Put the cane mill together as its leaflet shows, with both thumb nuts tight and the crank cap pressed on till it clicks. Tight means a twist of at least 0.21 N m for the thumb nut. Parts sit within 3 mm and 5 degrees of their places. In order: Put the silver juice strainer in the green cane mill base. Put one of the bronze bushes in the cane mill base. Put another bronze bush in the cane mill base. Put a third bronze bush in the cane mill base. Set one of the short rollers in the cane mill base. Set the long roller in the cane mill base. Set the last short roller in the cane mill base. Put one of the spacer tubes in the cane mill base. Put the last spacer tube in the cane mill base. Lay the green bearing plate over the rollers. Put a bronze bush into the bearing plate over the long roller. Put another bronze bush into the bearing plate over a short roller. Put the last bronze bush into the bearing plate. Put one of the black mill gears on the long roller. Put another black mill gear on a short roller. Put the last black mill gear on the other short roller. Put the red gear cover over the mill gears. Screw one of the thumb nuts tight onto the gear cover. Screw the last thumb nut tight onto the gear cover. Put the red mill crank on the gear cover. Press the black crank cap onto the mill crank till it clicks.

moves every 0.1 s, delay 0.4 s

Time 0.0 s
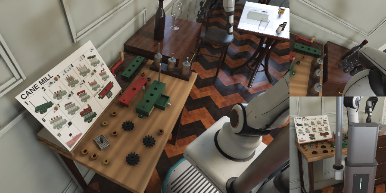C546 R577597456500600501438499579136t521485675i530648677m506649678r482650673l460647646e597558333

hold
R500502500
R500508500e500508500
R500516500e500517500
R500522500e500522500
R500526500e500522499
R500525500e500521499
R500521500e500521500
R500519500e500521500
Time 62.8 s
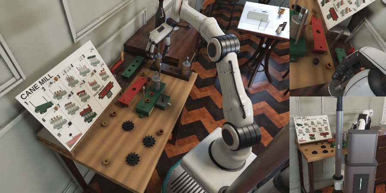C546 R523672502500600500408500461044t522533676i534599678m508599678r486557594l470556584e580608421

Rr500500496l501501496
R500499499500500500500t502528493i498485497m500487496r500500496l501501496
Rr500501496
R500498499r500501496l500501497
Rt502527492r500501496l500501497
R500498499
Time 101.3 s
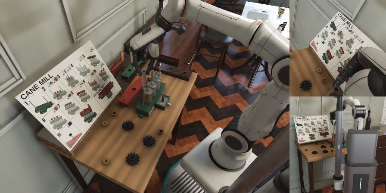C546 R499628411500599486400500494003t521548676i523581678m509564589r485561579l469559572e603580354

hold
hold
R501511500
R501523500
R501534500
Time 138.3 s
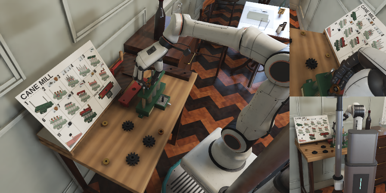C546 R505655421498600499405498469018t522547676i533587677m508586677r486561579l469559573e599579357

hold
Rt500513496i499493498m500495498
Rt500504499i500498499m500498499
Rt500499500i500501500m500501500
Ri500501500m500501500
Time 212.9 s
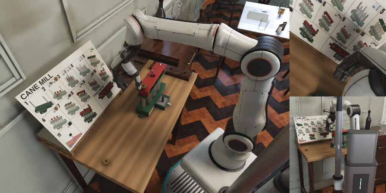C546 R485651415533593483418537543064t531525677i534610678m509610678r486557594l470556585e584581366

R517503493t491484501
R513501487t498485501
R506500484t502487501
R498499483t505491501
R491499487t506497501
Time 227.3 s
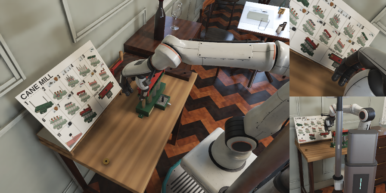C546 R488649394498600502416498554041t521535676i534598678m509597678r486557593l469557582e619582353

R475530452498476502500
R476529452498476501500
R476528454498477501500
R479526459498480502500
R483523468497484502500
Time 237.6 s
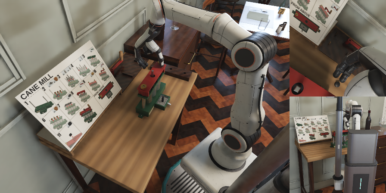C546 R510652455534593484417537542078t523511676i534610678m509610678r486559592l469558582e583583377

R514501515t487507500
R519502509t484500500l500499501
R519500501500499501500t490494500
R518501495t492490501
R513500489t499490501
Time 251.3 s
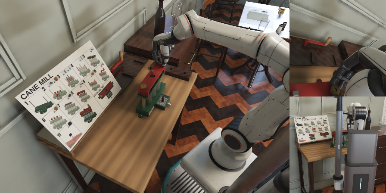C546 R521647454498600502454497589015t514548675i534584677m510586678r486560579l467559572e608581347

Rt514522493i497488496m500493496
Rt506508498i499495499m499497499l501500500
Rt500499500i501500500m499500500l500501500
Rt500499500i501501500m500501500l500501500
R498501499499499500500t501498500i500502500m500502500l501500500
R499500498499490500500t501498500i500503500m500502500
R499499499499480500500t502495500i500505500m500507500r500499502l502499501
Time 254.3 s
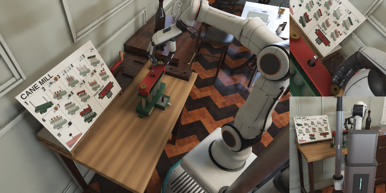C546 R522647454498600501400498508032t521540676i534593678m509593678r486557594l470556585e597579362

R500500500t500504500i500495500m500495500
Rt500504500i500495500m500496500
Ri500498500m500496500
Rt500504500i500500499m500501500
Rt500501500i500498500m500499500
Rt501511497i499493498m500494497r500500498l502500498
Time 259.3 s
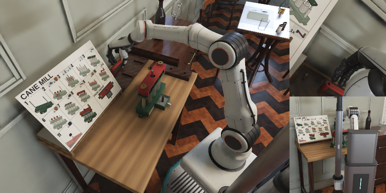C546 R460669480488599507413486548036t521538677i534595678m509595677r486557593l470556584e570590389

R500502501
hold
hold
hold
hold
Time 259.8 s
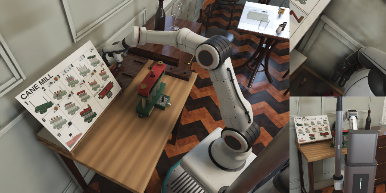C546 R451677484484599507411483542036t521538677i534595678m509595677r486557594l470555585e562597397

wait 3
R502506501
R502514501
R502517500
R501514500500500501500
R501507500
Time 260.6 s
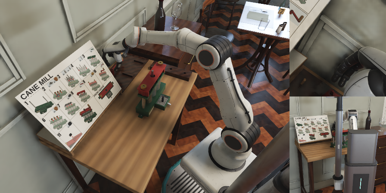C546 R451678484484598507411482542036t521538677i534595678m509595677r486557594l470555585e562597397

hold
hold
R501500499t500503500i500497500m500498500
R501500499t500508500i500491500m500492500
Rt500512500i500487500m500489500
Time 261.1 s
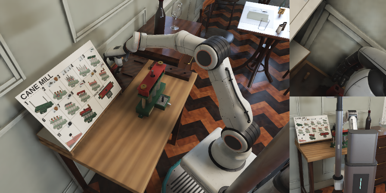C546 R451685485483598507411482542036t521538677i534595678m509595677r486557594l470555585e561598398

Rt500507500i500496500m500493500
Rt500507498i499496499m500498499r500500499l500500499
Rt501515495i498493497m500494497r500500496l500500496
Rt502526491i498487496m499489495l501500496
Rt503526491i498487496m499488495r500500496l501501496
Rt502526490i498487495m499488495r499500496l501501496
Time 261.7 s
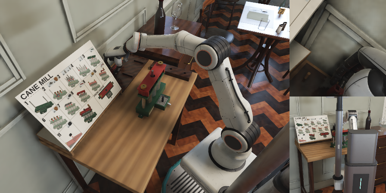C546 R451685484483598507411482542017t521547677i534585678m509586678r486557594l470555585e561598398

Rt502526490i498487495r499500496
Rr500501496l500501497
Rt501525491r500501496l500501497
R501497500
R501496500r500501496l500501497
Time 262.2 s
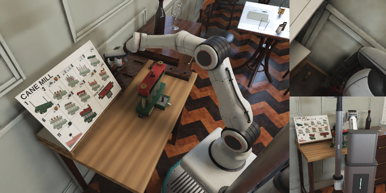C546 R451685484483598507411482542012t523550676i534583677m508584677r486557588l470556579e561598398

R501494500
R501492500
R501490500r499502498l500501498
R500488500
R501480500
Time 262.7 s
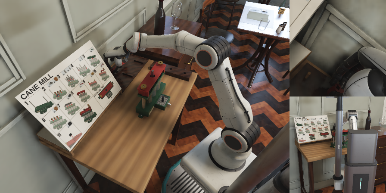C546 R452685484483598507411482542011t523551676i534582677m508584677r486558583l470558575e561598398

R501473499
R505471495501499500500
R512474490
R524474480501498499500
R534471471502497498500
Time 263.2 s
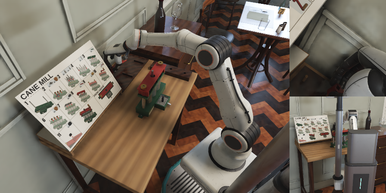C546 R452680484483598507411482542011t523551676i534582677m508584677r486560580l469559572e562597397

R540468465502496498500
R541468464501496498500t500525491i497488496r500501499
R541469464500496497500
R542469463500496497500
R542469464501496497500
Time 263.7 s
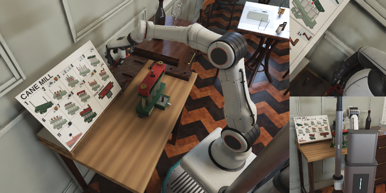C546 R461665476484598509410481539011t523551676i534582677m508584677r486560580l469559572e571589388

R542470464501495497500
R543470463500495497500
R542470464500496497500
R540471465500496497500
R537473468500496496500
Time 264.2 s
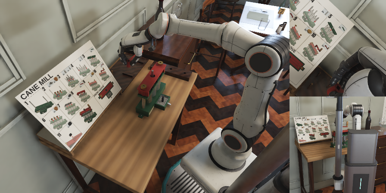C546 R483649457485598512407481532011t522551676i534582677m508584677r486561579l469559572e592580366

R531479474500497496500
R523487481500498497500
R513499489t499525491
R506508495
R502508499
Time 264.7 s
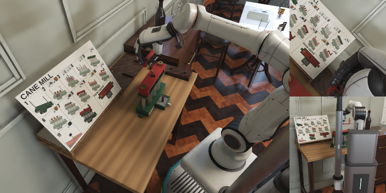C546 R502635439486598514405482526011t522551676i534582677m508584677r486561579l469559572e609581344

hold
hold
hold
Rt499524491
hold
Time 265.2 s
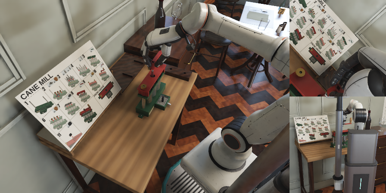C546 R511633432488598514404485523011t522551676i534582677m508584677r486561579l469559572e613583338

R500500501
hold
hold
hold
R501504499502499499500
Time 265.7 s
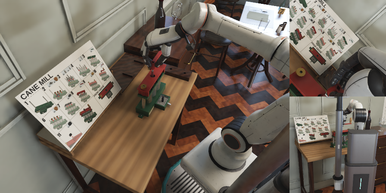C546 R511633432488598514404485523011t521551676i534582677m508584677r486561579l469559572e613583339

R501508498503499497500
R500509498
R500507499
R501504500
hold
hold
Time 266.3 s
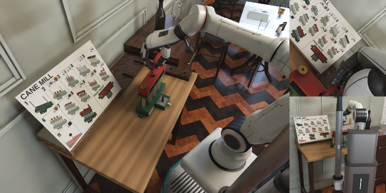C546 R511635432490598515403487522011t521551676i534582677m508584677r486561579l469559572e613583339

hold
R501505500
R501511500
R502514501
R502512501
R501507500
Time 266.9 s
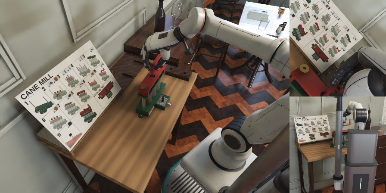C546 R511637432491598516403487522011t521551676i534582677m508584677r486561579l469559572e614583339

hold
R501499500500499500500
hold
R501499500500500500500
hold
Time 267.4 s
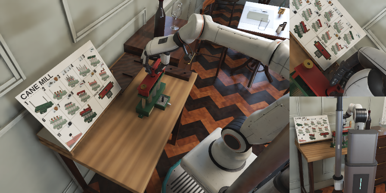C546 R511643432491598516403487522011t521551676i534582677m508584677r486561579l469559572e614583339

hold
R501500500500503500500
R500500500500506500500t500524491i497487495m500488494
R500500500501507500500
R500500500501507500500
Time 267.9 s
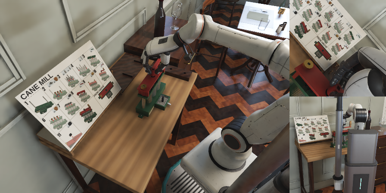C546 R511643432491598515403487522011t521551676i534582677m508584677r486561579l469559572e613583339

R501501500501506500500
R500503500501504500500
R500506500
R501508500500501500500
R501506500
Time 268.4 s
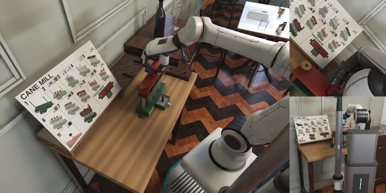C546 R511644432492598516406487532011t521551676i534582677m508585677r486561579l469559572e616584338

hold
hold
hold
Rt500512496i498493498m500493497
Rt500499500i500499500m500499500
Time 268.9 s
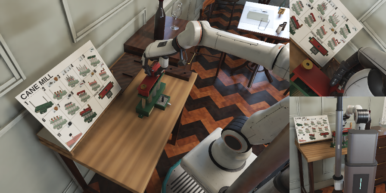C546 R511647432492598517407487535011t521551676i534582677m508585677r486561579l469559572e617584338

Ri500501500m500501500
Rt500497500i500503500m500503500
Rt500497500i500504500m500503500r500499501l500500501
R501498501t500495500i500505500m500504500r500499502l500499501
R500491502t501490501i500510501m500508501r500498507l501498506
R498483504500498500500m501506501r500497506l501497505
R492478516498495499500i500506501r500498508l501498508
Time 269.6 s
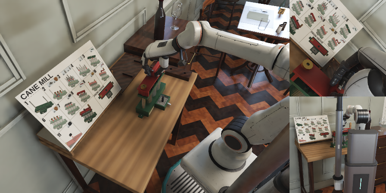C546 R511647432493598517407487535013t520550676i534583677m508586677r486561579l469559572e617584338

R486479528496492498500t500497500i500503500m501501500r500500505
R480492538496490498500r500501505l500500504
R477506543496488499500r500500503l500500503
R478524543496488499500r500500503
R483538541496487498500
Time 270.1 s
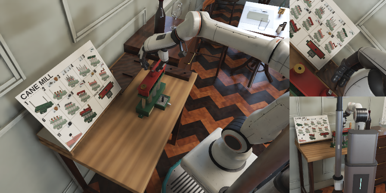C546 R509639436493599515405488530034t521539676i534594678m509594678r486557588l470556580e613583340

R491547538497487498500r500499502l501499501
R499549536498488499500
R510551532498488499500
R518549528497489499500
R522545521498492499500
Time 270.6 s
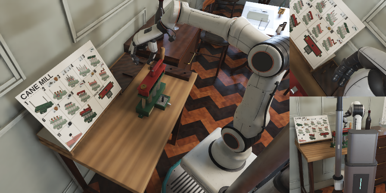C546 R498649457496600506400495508036t521538676i534595678m509595678r486558592l469556584e592580368

R521539514499494499500
R514530506500497499500
R506522502500499499500
R502510500
hold
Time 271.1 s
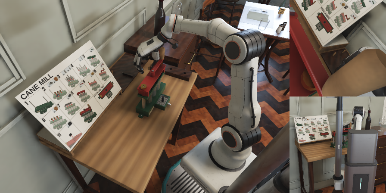C546 R505676472498600500401498488036t521538676i534595678m509595678r486557594l470555584e582587391

R501499499
hold
hold
hold
R501498499
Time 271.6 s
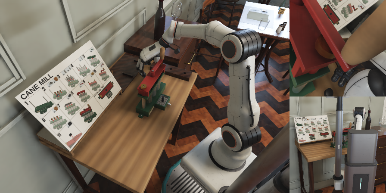C546 R508683474499600500401499486036t521538676i534595678m509595678r486557594l470555584e581589395

hold
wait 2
R501507499
R501514499
R501518499
R501515499
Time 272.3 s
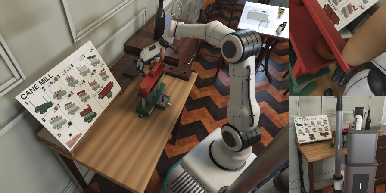C546 R508683474499600500401499486036t521538676i534595678m509595678r486557594l470555584e582589394

R501508499
hold
R500500499
hold
Rt501502501i500498500m500497500
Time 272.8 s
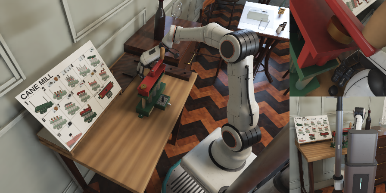C546 R508690474499600500401499486036t521538676i534595678m509595678r486557594l470555584e581590396

R501500499500499500500t500507500i500492500m500491500
Rt500511500i500489500m500489500
R500501500t500505499i500498500m500498499
Rt501514496i499495498m499495497r500501497l500501498
Rt502523493i498490497m499490496r500500496l501500496
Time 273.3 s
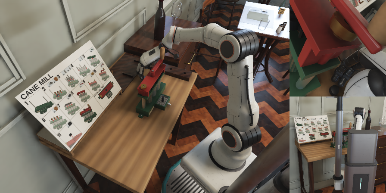C546 R508691473499600500401499486036t521538676i534595678m509594678r486557594l470555584e581590396

R500500499t503529491i498486496m499486495r500500496l501501496
Ri498486496r500500496l501501496
Ri498486495m500488495r500500496l501501496
Rr500501496
Rr500501496l500501497
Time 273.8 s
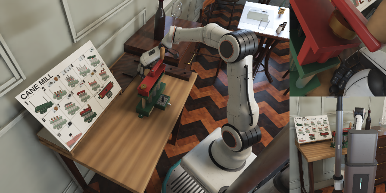C546 R508691474499600500401499485015t521549675i533587677m508585676r486557591l470556582e580590397

Rt502524491r499501496l500501497
R501499499
R501498499t502523492i497487496m499489496r499501497l500501497
Rt502520493i497488496m499491496r500501497
R501496499t501514495i498491497m500493497l500501498
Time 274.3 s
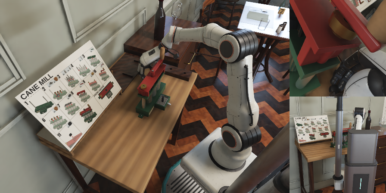C546 R508691474499600500401499485013t522550675i534586678m509583677r486558585l471557577e580590397

R501494500t501514496r500502498l500501499
R501492500m500494497
R500489499r499502499
R498481498
R496472495
